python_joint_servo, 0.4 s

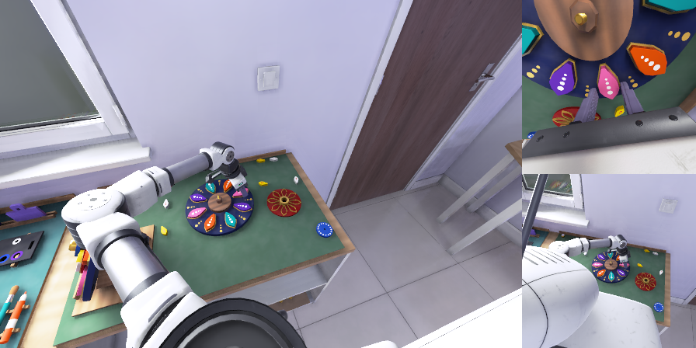R joints -38 89 104 92 86 62 24, 791 -121 800, 6 -24 -97, 97 24 0, 42. Torso joints 644. Base. Camera 248 -25 1438, 67 -22 -71, -31 -95 0
arm.servo_j([-0.663, 1.547, 1.823, 1.601, 1.500, 1.086, 0.422])
arm.gripper.move(0.042)
torso.move(0.644)
base.move(0.000, 0.000, 0.000)

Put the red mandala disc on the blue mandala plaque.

arm.servo_j([-0.518, 1.651, 1.813, 1.689, 1.492, 1.187, 0.168])
arm.gripper.move(0.054)
